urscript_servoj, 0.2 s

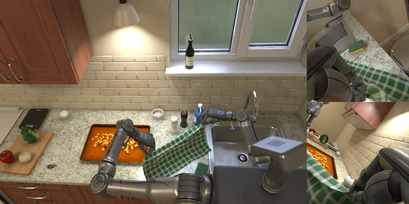R joints 42 -11 78 54 -71 -53, 697 162 1105, 16 58 -80, 22 77 60, 0, tips 17 46 149, 25 60 149, 5 60 149, -15 57 145, -33 60 130. L joints 11 67 102 105 -94 -70, 456 497 1088, 0 1 -100, 2 100 1, 0, tips 16 -46 149, 26 -60 149, 5 -57 149, -15 -58 145, -33 -60 130. Torso joints 875. Camera -384 311 2292, 73 11 -68, 9 -99 -7
servoj([0.7266, -0.1979, 1.3619, 0.9511, -1.2399, -0.9189]) # right
rq_move(255) # right
set_thumb([0.017, 0.046, 0.149]) # right
set_index([0.025, 0.060, 0.149]) # right
set_middle([0.005, 0.060, 0.149]) # right
set_ring([-0.015, 0.057, 0.145]) # right
set_little([-0.033, 0.060, 0.130]) # right
servoj([0.1862, 1.1720, 1.7862, 1.8328, -1.6385, -1.2275]) # left
rq_move(255) # left
set_thumb([0.016, -0.046, 0.149]) # left
set_index([0.026, -0.060, 0.149]) # left
set_middle([0.005, -0.057, 0.149]) # left
set_ring([-0.015, -0.058, 0.145]) # left
set_little([-0.033, -0.060, 0.130]) # left
set_torso([0.875])

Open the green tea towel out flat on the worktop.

servoj([0.7159, -0.1917, 1.4773, 0.9224, -1.3253, -0.8048]) # right
set_thumb([0.019, 0.062, 0.144]) # right
set_index([0.024, 0.053, 0.146]) # right
set_middle([0.005, 0.058, 0.147]) # right
servoj([0.1743, 1.2380, 1.8552, 1.9164, -1.6079, -1.1620]) # left
set_thumb([0.019, -0.058, 0.145]) # left
set_index([0.025, -0.052, 0.147]) # left
set_middle([0.005, -0.056, 0.148]) # left
